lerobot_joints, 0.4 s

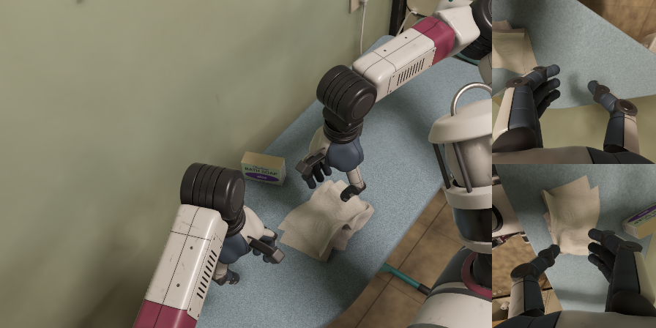R joints 151 32 83 111 -62 -87 84, 534 -82 997, 6 5 -100, 99 -10 6, 44, tips 0 -32 145, 23 30 147, 0 30 147, -23 31 147. L joints 142 42 93 107 -64 -97 -21, 555 150 1006, 0 -11 -99, 0 99 -11, 44, tips 0 32 145, 23 -30 147, 0 -30 147, -23 -30 147. Torso joints 67. Camera 191 434 1796, 49 -43 -76, -75 -65 -11
{"right_j1.pos": 151.3, "right_j2.pos": 31.8, "right_j3.pos": 83.4, "right_j4.pos": 110.8, "right_j5.pos": -62.3, "right_j6.pos": -87.5, "right_j7.pos": 83.6, "right_grip.pos": 35, "right_thumb_x.pos": 0.0, "right_thumb_y.pos": -31.8, "right_thumb_z.pos": 144.9, "right_index_x.pos": 23.0, "right_index_y.pos": 30.4, "right_index_z.pos": 146.6, "right_middle_x.pos": 0.0, "right_middle_y.pos": 30.3, "right_middle_z.pos": 146.6, "right_ring_x.pos": -23.0, "right_ring_y.pos": 30.5, "right_ring_z.pos": 146.5, "left_j1.pos": 142.0, "left_j2.pos": 42.3, "left_j3.pos": 93.1, "left_j4.pos": 107.4, "left_j5.pos": -63.9, "left_j6.pos": -96.9, "left_j7.pos": -21.4, "left_grip.pos": 35, "left_thumb_x.pos": 0.0, "left_thumb_y.pos": 31.7, "left_thumb_z.pos": 144.9, "left_index_x.pos": 23.0, "left_index_y.pos": -30.3, "left_index_z.pos": 146.7, "left_middle_x.pos": 0.0, "left_middle_y.pos": -30.1, "left_middle_z.pos": 146.8, "left_ring_x.pos": -23.0, "left_ring_y.pos": -30.0, "left_ring_z.pos": 146.8, "t1.pos": 67.1}

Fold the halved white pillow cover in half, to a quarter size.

{"right_j1.pos": 145.0, "right_j2.pos": 32.1, "right_j3.pos": 90.2, "right_j4.pos": 113.4, "right_j5.pos": -63.0, "right_j6.pos": -85.8, "right_j7.pos": 57.3, "right_grip.pos": 36, "right_thumb_x.pos": 0.0, "right_thumb_y.pos": -32.0, "right_thumb_z.pos": 144.9, "right_index_x.pos": 23.0, "right_index_y.pos": 30.7, "right_index_z.pos": 146.5, "right_middle_x.pos": 0.0, "right_middle_y.pos": 30.2, "right_middle_z.pos": 146.5, "right_ring_x.pos": -23.0, "right_ring_y.pos": 30.3, "right_ring_z.pos": 146.5, "left_j1.pos": 141.7, "left_j2.pos": 42.2, "left_j3.pos": 92.9, "left_j4.pos": 107.6, "left_j5.pos": -64.4, "left_j6.pos": -96.6, "left_j7.pos": -21.3, "left_grip.pos": 35, "left_thumb_x.pos": 0.0, "left_thumb_y.pos": 31.3, "left_thumb_z.pos": 145.0, "left_index_x.pos": 23.0, "left_index_y.pos": -30.5, "left_index_z.pos": 146.7, "left_middle_x.pos": 0.0, "left_middle_y.pos": -30.3, "left_middle_z.pos": 146.8, "left_ring_x.pos": -23.0, "left_ring_y.pos": -30.2, "left_ring_z.pos": 146.8, "t1.pos": 68.8}
